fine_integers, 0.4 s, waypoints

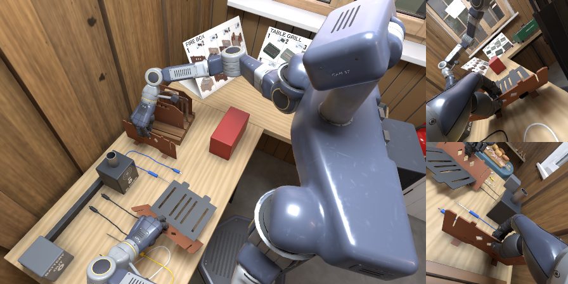R 574 -182 965, 0 0 -100, 21 98 0, 0, tips 15 41 124, 24 53 126, 6 54 125, -10 40 62, -21 40 56. L 376 170 953, -13 -43 -89, 28 85 -45, 0, tips 15 -42 123, 24 -55 125, 6 -55 125, -10 -43 56, -22 -41 51. Base. Camera 210 400 1793, 9 -60 -80, -97 -25 8
57356,-18221,96489,-3391,-31220,28,0,1511,4055,12394,2432,5287,12598,583,5354,12483,-979,3995,6176,-2091,4006,5599,37571,16994,95336,-4688,-29626,7078,0,1510,-4182,12342,2387,-5450,12503,603,-5480,12520,-1006,-4345,5567,-2185,-4132,5059,0,0,0

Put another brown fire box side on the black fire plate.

57335,-18119,98837,-3388,-31244,4,0,1794,6194,11439,2108,4100,12085,536,4417,11932,-973,4049,5762,-2078,4043,5297,37584,17173,95347,-4693,-29638,7065,0,1780,-6187,11439,2135,-4362,12038,536,-4491,12030,-1018,-4372,5543,-2149,-4131,5064,-14,-7,0
